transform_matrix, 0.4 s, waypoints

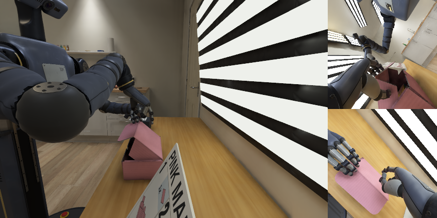R 425 -41 199, -18 -4 -98, 96 23 -18, 0, tips 33 78 94, 29 110 121, 5 40 64, -10 37 59, -22 37 55. L 410 90 138, 24 -81 -54, 26 59 -77, 62, tips 15 -10 124, 21 -87 126, 4 -87 125, -13 -80 122, -28 -82 109. Base. Camera 523 -605 376, 1 98 -22, 100 -1 2
right matrix: -0.233 0.956 -0.177 0.425 0.973 0.229 -0.040 -0.041 0.002 -0.181 -0.983 0.199; gripper: 0.000; thumb: 0.033 0.078 0.094; index: 0.029 0.110 0.121; middle: 0.005 0.040 0.064; ring: -0.010 0.037 0.059; little: -0.022 0.037 0.055
left matrix: -0.936 0.259 0.239 0.410 -0.043 0.589 -0.807 0.090 -0.350 -0.766 -0.540 0.138; gripper: 0.062; thumb: 0.015 -0.010 0.124; index: 0.021 -0.087 0.126; middle: 0.004 -0.087 0.125; ring: -0.013 -0.080 0.122; little: -0.028 -0.082 0.109
base: 0.000 0.000 0.000

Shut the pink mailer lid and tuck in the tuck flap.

right matrix: -0.122 0.973 -0.197 0.427 0.993 0.119 -0.025 -0.021 -0.001 -0.198 -0.980 0.191; middle: 0.006 0.040 0.064
left matrix: -0.936 0.257 0.242 0.412 -0.046 0.591 -0.805 0.091 -0.350 -0.765 -0.541 0.137; gripper: 0.059; thumb: 0.015 -0.011 0.124; index: 0.021 -0.086 0.126; middle: 0.004 -0.084 0.125
